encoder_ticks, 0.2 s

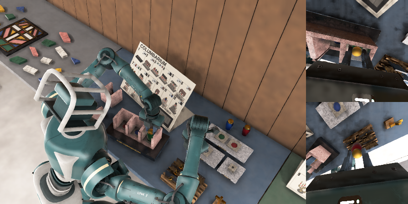R joints 132 60 -105 101 -65 107 -137, 404 -311 207, -1 0 -100, -2 -100 0, 28. L joints 121 4 -104 95 -60 78 -71, 372 -59 103, 0 0 -100, 43 -90 0, 28. Torso joints 254. Base. Camera -144 -752 1308, 39 53 -75, 83 -56 4
3551,2730,848,3200,1305,3267,491,28,3424,2098,864,3126,1371,2931,1237,28,254,0,0,2048

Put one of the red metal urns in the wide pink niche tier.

3551,2729,848,3200,1306,3268,491,22,3424,2098,865,3125,1370,2931,1237,21,254,0,0,2048
